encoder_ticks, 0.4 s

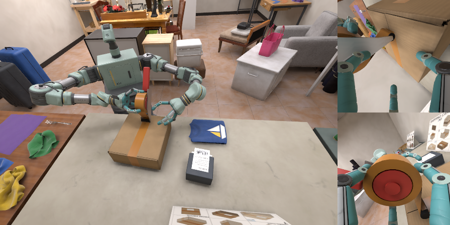R joints 111 34 -116 129 -12 -45 -69, 502 61 1033, 54 84 0, 38 -24 -89, 100, tips 0 -60 146, 52 25 147, -50 25 147. L joints 83 41 -65 70 -73 90 90, 589 128 970, -1 -89 -45, 1 45 -89, 110, tips 0 62 147, 55 -32 147, -55 -32 147. Torso joints 205. Base. Camera 1132 23 1561, -68 20 -71, 34 94 -7
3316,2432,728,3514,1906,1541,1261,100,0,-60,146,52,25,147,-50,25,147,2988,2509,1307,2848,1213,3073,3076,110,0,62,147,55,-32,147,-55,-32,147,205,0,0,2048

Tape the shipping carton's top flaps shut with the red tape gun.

3320,2404,722,3548,1945,1472,1243,85,-1,-27,143,23,6,142,-20,-2,138,2985,2509,1304,2845,1209,3073,3072,122,0,80,144,55,-32,147,-55,-32,146,204,0,0,2048
